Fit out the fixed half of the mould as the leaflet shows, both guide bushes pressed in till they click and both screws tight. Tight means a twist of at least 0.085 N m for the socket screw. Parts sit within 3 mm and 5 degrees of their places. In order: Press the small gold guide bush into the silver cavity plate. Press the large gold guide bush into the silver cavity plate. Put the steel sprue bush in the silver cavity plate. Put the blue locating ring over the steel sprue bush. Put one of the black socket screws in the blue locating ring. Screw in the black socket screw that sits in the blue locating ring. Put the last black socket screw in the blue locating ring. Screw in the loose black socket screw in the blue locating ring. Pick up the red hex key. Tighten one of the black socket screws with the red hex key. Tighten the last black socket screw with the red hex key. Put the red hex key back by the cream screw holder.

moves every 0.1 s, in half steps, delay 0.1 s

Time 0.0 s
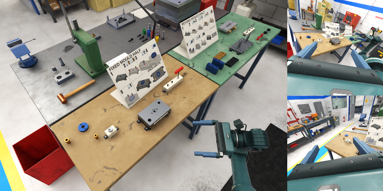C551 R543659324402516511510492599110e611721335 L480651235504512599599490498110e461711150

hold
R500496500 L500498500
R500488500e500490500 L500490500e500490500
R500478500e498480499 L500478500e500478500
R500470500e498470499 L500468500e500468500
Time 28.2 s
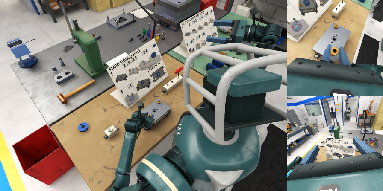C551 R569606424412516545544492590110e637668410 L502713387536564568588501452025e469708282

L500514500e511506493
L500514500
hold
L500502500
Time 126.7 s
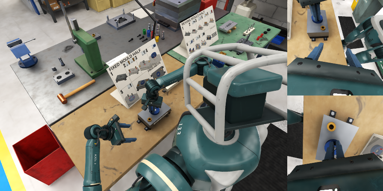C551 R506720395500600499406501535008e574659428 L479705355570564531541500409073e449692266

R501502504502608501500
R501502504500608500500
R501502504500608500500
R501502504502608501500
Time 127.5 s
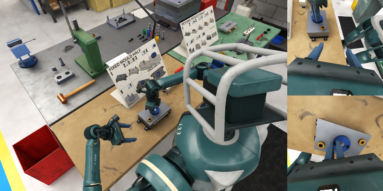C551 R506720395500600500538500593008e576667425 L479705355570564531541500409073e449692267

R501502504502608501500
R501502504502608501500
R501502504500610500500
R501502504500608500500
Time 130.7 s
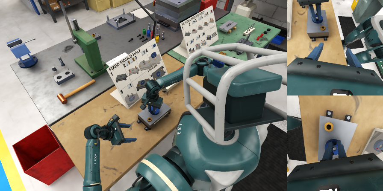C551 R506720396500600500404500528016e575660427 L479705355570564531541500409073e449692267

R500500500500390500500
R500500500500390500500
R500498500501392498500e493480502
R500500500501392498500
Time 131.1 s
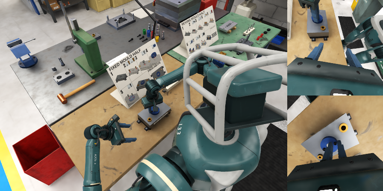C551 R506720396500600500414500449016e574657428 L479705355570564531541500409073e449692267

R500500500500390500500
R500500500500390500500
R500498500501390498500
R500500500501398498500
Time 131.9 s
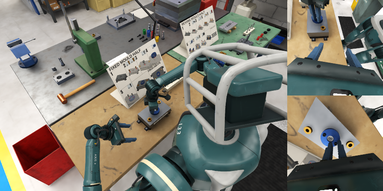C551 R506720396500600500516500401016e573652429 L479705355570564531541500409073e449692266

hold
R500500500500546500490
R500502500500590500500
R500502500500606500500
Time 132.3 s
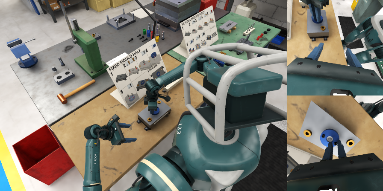C551 R506720395500600500484500401008e573653428 L479705355570564531541500409073e449692266

R499502504500608500500
R499502504499610502500
R499502504499608502500
R499502504500608500500e502504501
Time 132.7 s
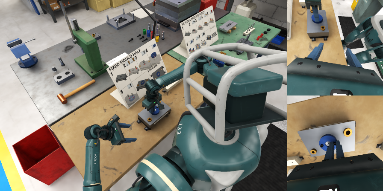C551 R506720395500600499424500435008e574655428 L479705355570564531541500409073e449692266

R499502504500608500500
R501502504502608501500
R501502504502608501500
R501502504500608500500
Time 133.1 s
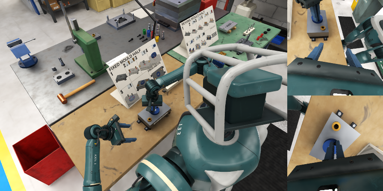C551 R506720395500600500402500518008e574658428 L479705355570564531541500409073e449692267

R499502504499608502500
R501502504502608501500
R501502504502608501500
R501502504500610500500
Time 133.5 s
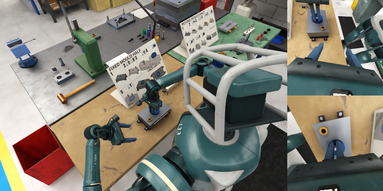C551 R506720395500600500436500577008e575661427 L479705355570564531541500409073e449692267

R501502504500608500500
R501502504502608501500
R501502504502608501500
R501502504502608501500
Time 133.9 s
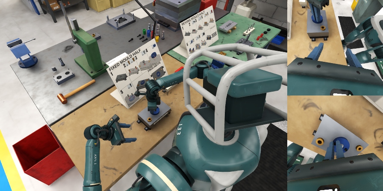C551 R506720395500600500511500599008e575664426 L479705355570564531541500409073e449692267

R501502504500608500500
R501502504500608500500
R501502504502608501500
R501502504502608501500
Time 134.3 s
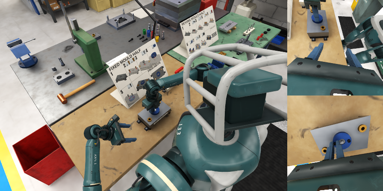C551 R506720395500600499579501561008e576669425 L479705355570564531541500409073e449692267

R501502504502608501500
R501502504500608500500
R501502504500608500500
R501502504502608501500
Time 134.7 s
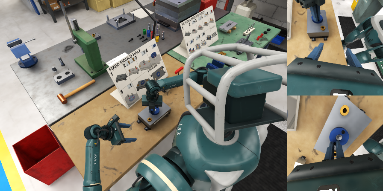C551 R506720395500600499599500486008e576673423 L479705355570564531541500409073e449692267

R501502504502602501500
R501502503500564500500
R501502503500524500500
hold
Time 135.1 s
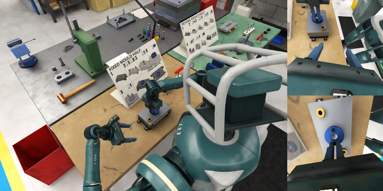C551 R506720395500600500574500433008e576678421 L479705355570564531541500409073e449692267

hold
R501502504501498498526
hold
R501502503
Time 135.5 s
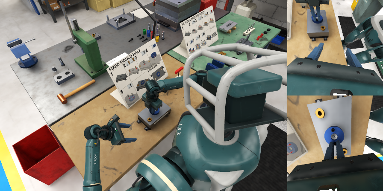C551 R506720396500600500574500433014e576678421 L479705355570564531541500409073e449692267

hold
hold
hold
R500500500500494500500
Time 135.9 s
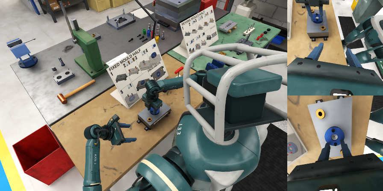C551 R506720396500600500575500434034e576678421 L479705355570564531541500409073e449692267

R500500500500462500500
R500500500500428500500
R500500500500412500500
R500500500500408500500
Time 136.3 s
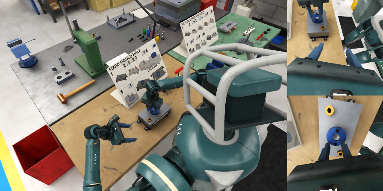C551 R506720396500600500596500472034e576675422 L479705355570564531541500409073e449692267

R498500499500408500500
R500500500500408500500
R499498502500408500500
R500500500500408500500
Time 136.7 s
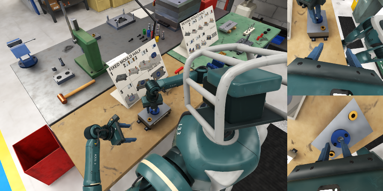C551 R506720396500600500592500539034e576671424 L479705355570564531541500409073e449692267

R500500500500408500500
R500496500500414500500
R501478503500446500500e500476508
R506460508500478500500e503468511
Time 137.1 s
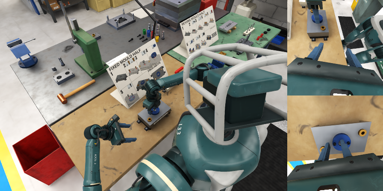C551 R506718396500600500556500583034e576667425 L479705355570564531541500409073e449692267

R516448522500484500500e517468514
R526446537500476500500
R533444550500470500500
R536442558500466500500
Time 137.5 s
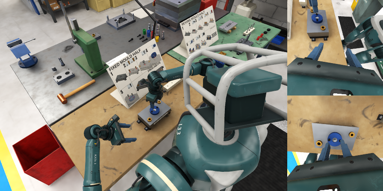C551 R511707403500600500542500591034e582660429 L479705355570564531541500409073e449692267

R539448563501466498500
R540456565501466498500
R544466568500464500500
R547476571500464500500
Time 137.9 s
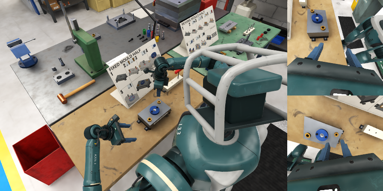C551 R519697417500600500517500599034e593653431 L479705355570564531541500409073e449692267

R548486574500464500500
R550494574501464498500
R551498577501464498500
R551500579500466500500
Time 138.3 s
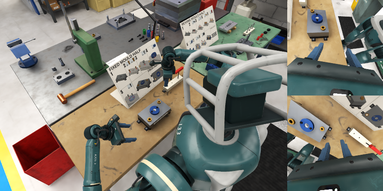C551 R529695434500600500490500600034e604650430 L479705355570564531541500409073e449692267

R551502579502466501500
R549504576503464499500
R549508576501464498500
R549512576500464500500
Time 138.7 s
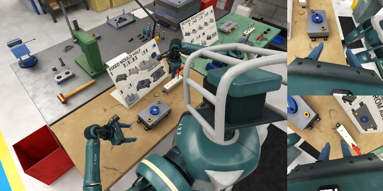C551 R540696451500600500465500594034e612649428 L479705355570564531541500409073e449692267

R549518576502464501500
R550520574503464499500
R547522569501466498500
R541524563500468500500
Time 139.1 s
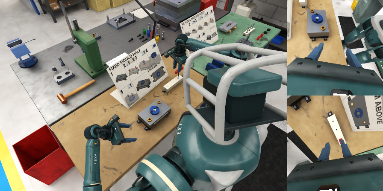C551 R549700465500600500444500583034e614649427 L479705355570564531541500409073e449692267

R533522550500474500500
R523516534503482499500
R511508518
R504502508500498500500
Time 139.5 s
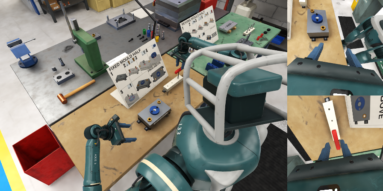C551 R555704475500600500431500573034e614650427 L479705355570564531541500409073e449692267

hold
hold
R497516501499500497500
R497532503495500496500
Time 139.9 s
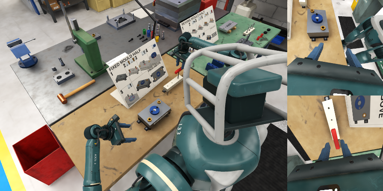C551 R555705475500600499431501573034e613651428 L479705355570564531541500409073e449692267

R497540503
R499538502499500497500
R501534498
R501528498
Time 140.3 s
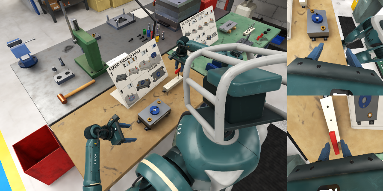C551 R554713475503600497431504573034e611653428 L479705355570564531541500409073e449692267

R500516500
hold
hold
R500500500500500500474
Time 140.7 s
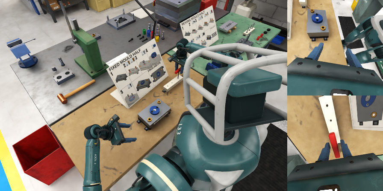C551 R554715475502600497431504573034e610654428 L479705355570564531541500409073e449692267

R500500500
hold
hold
hold
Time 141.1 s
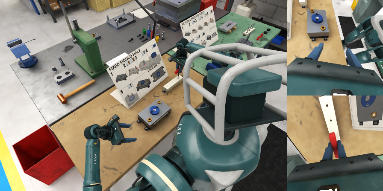C551 R554715475502600497431504573016e610654428 L479705355570564531541500409073e449692267

hold
R500498500
R500488500
R500472500
R500454500
R499444502
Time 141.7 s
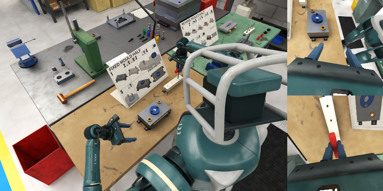C551 R554713475502600497431504572015e611653428 L479705355570564531541500409073e449692267

R499460502
hold
hold
hold
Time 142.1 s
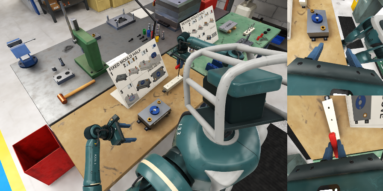C551 R554705476502600497431504573015e611651428 L479705355570564531541500409073e449692267

R490476486499490502500e501486503
R480452471499478502500
R472438456500470500500
R464438442500466500500
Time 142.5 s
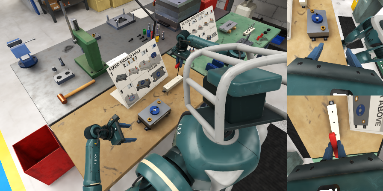C551 R552698472502600497424503565015e612648428 L479705355570564531541500409073e449692267

R458448434499464502500
R453462429499462502500
R449478421499462502500
R445490414500462500500
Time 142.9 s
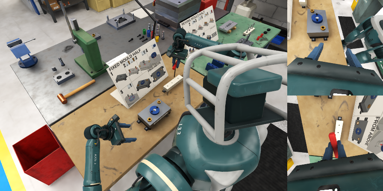C551 R541688455502600499408502538015e610646429 L479705355570564531541500409073e449692267

R442500411498462499500
R442504411497464501500
R443504409499464502500
R441504408499462502500
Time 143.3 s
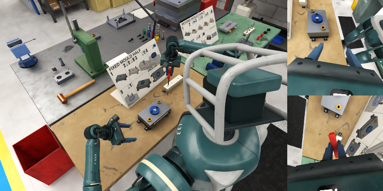C551 R531688438502600499401502515015e605647430 L479705355570564531541500409073e449692267

R441506408500462500500
R442508411500464500500e437500506
R442510411499464502500
R444512411499462502500
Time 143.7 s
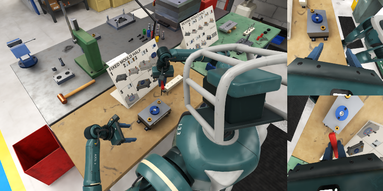C551 R519689418502600500401502487015e593648431 L479705355570564531541500409073e449692267

R445518414499464502500
R449520421499466502500
R461518437500474500500
R472514456500482500500
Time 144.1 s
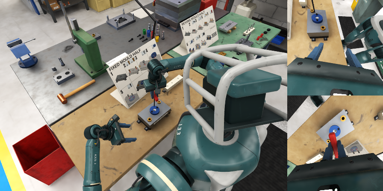C551 R508693400501600500408500462015e578650430 L479705355570564531541500409073e449692267

R486506479499490502500
R495502494
R500500500
hold
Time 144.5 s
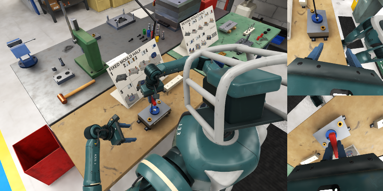C551 R506694395500600500410500456015e573651429 L479705355570564531541500409073e449692267

hold
R500502500
R500506500
R500510500
R500512500
R501514503
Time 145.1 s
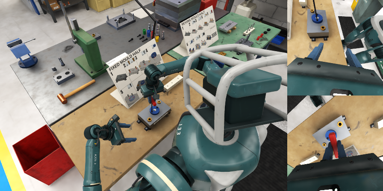C551 R506696395500600499410500456015e573652429 L479705355570564531541500409073e449692267

R501514503501504498500
R500508500501528498500
R500506500500552500500
R500506500500564500500
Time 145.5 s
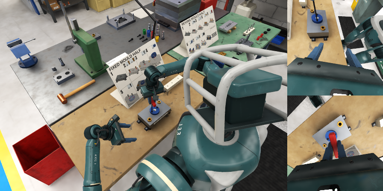C551 R506697396501600500407500464015e573653429 L479705355570564531541500409073e449692267

R500506500500566500500
R500506500500566500500
R500506500500562500500
R500506500500540500500
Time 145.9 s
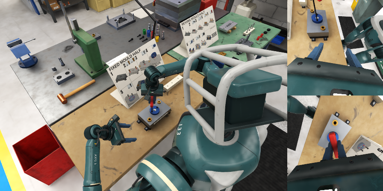C551 R506697396501600500401501511015e573654428 L479705355570564531541500409073e449692267

hold
hold
hold
R500506500500528500500
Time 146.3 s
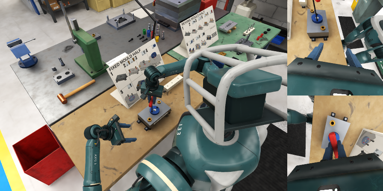C551 R506697396501600500404501528015e573654428 L479705355570564531541500409073e449692267

R500506500500554500500
R499506502500566500500
R499506502500562500500
R500506500500540500500
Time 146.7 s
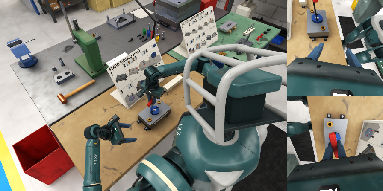C551 R506697396501600499417501556015e573655428 L479705355570564531541500409073e449692267

R500506500
hold
hold
R500502500502528501500
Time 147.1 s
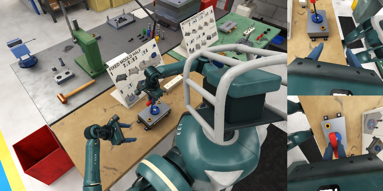C551 R506698396501600499428501570015e573656428 L479705355570564531541500409073e449692267

R500502500502554501500
R499502502500566500500
R499502502499562502500e506494502
R499502502499540502500
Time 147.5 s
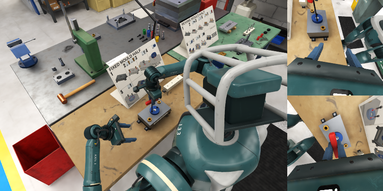C551 R506698396501600499458501591015e573656428 L479705355570564531541500409073e449692267

hold
hold
hold
R499502502500526500500
